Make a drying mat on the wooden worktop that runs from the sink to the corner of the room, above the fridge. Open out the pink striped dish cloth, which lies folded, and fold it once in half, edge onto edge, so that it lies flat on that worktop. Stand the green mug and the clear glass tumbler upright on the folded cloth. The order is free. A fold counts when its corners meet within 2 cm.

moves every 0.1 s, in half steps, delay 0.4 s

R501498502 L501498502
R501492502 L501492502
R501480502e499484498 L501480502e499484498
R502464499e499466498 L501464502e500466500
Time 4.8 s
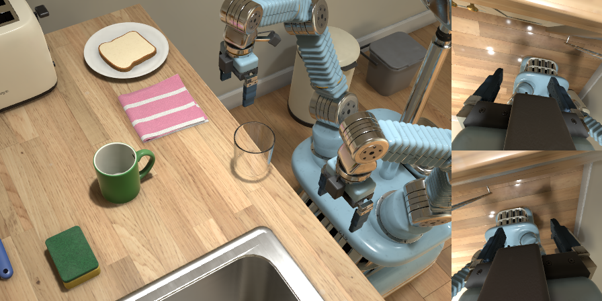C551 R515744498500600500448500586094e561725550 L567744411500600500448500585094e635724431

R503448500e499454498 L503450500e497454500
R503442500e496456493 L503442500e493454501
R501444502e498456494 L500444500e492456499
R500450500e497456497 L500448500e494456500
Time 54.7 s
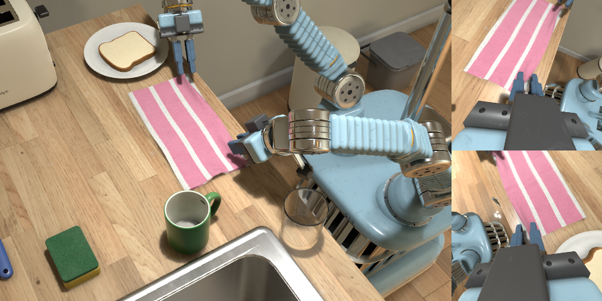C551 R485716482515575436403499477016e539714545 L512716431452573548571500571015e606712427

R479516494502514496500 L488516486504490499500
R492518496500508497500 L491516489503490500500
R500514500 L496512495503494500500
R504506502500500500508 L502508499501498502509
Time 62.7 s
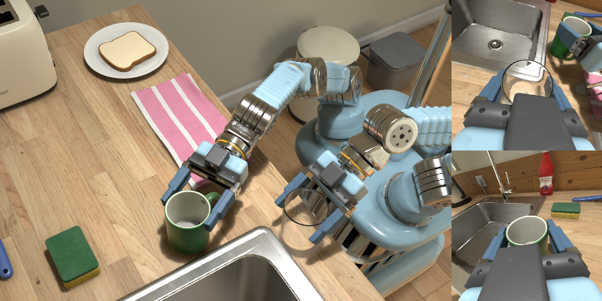C551 R489702379447518417416501553079e554726492 L537710381432554451441500581082e651700431

R503470531497500503500 L493470511501502502500
R501464548495502504500 L485466520501506502500
R494468573498508501500 L473468536500510500500
R489476593500512500500 L460476549498512501500
R482482609502514499500 L452482558498514501500
R480488613502516499500 L448486559498516501500
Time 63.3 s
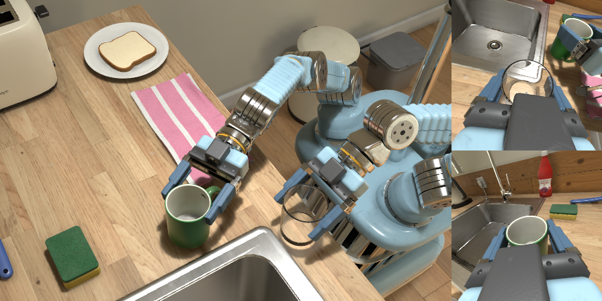C551 R489699384447516417416500554079e555720498 L536706382431555452443499582082e649700431

R477490616502516499500 L446488561500518500500
R480490616502516499500 L446488563500518500500
R480492616502516499500 L443492566500518500500e456498513
R482494612502516499500 L440494571498518501500e453500516
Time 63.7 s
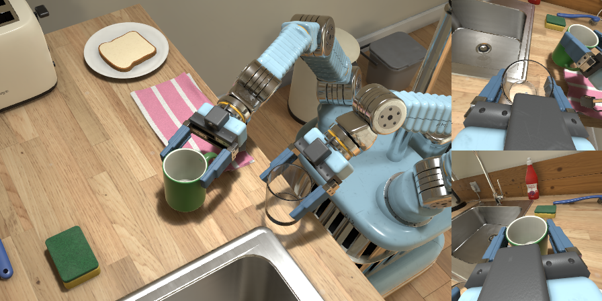C551 R486696404439517422421500561079e560708517 L527703392427555459451500587082e643700432

R482496612502516499500 L437496574498518501500
R483498611500516500500 L437498574500518500500
R485498609500516500500 L435500575501520502500
R483500608500516500500 L435500575500520503500
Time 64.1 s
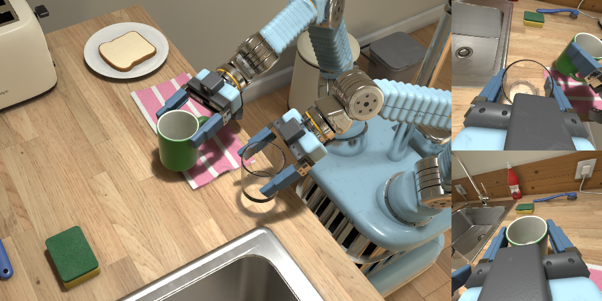C551 R481695429431518430429500570079e566701533 L514702407422555469463500593082e634700434

R486500601500516500500 L440502571500518503500
R488504591500514500500 L446504563500516500500
R491508567500510500500 L462510545500510500500
R495512541501506502500 L478514529500506500500
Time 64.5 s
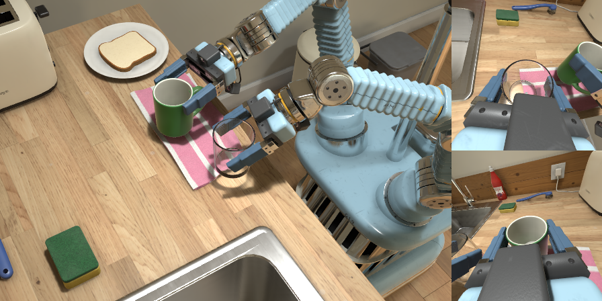C551 R478696449425518437436500577079e570699549 L502703420419555478474500597082e623702436

R500516518 L492518515
R502516509 L496518508
R502512506 L500514503
R501506504 L501508502
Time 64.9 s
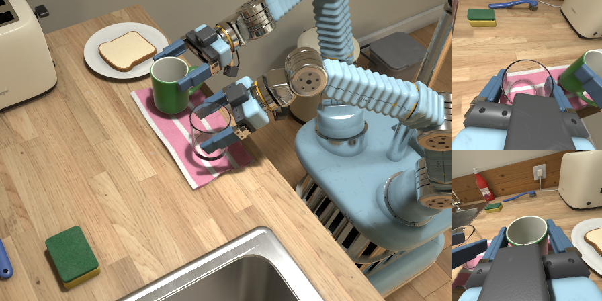C551 R476698463420518442441500581079e571700559 L493705430418555485482500598082e616704438

R503502503 L501502502
hold
hold
hold
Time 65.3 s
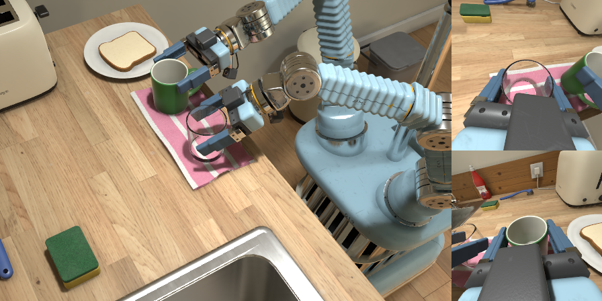C551 R476702464420518443442500581079e572700561 L492709431418555485482500598082e616703438

hold
hold
L506496498
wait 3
L503496500
